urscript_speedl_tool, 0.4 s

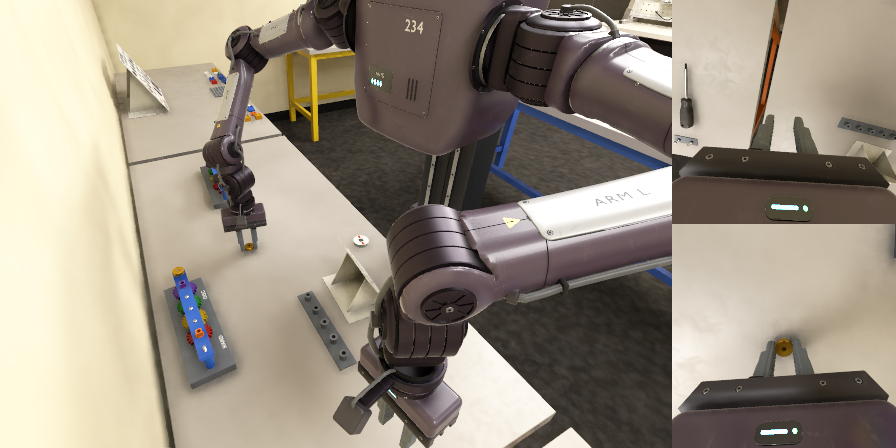R -242 683 809, 0 100 0, -96 0 -29, 23. L 79 488 227, 0 100 0, -60 0 80, 28. Base. Camera 699, 0 60 80, 100 0 0

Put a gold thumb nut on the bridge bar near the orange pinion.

speedl(in_tool([0.002, 0.000, -0.078, 0.00, 0.00, 0.00]), a=5) # right
rq_move(254) # right
speedl(in_tool([0.000, 0.000, 0.000, 0.00, 0.00, 0.00]), a=5) # left
rq_move(190) # left
set_base([0.000, 0.000, 0.000])
